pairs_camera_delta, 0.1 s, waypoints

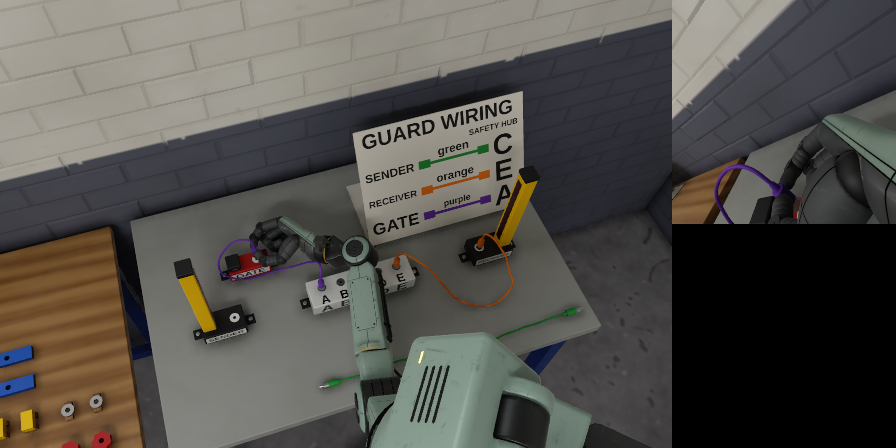R -196 65 1495, -90 43 9, -30 -75 59, 2, tips 23 41 128, 25 68 132, 8 55 75, -14 52 67. Base. Camera 1376, -1 -53 -85

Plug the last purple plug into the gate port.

position x=-1 y=-1 z=+1 rotation rx=+0.5 ry=-0.3 rz=+0.2 grip=-2 thumb thumb_x=+1 thumb_y=+10 thumb_z=-4 index index_x=+2 index_y=-11 index_z=-6 middle middle_x=+0 middle_y=+0 middle_z=+0 ring ring_x=+0 ring_y=+0 ring_z=+0 | base forward=+0 left=+0 turn_left=+0.0
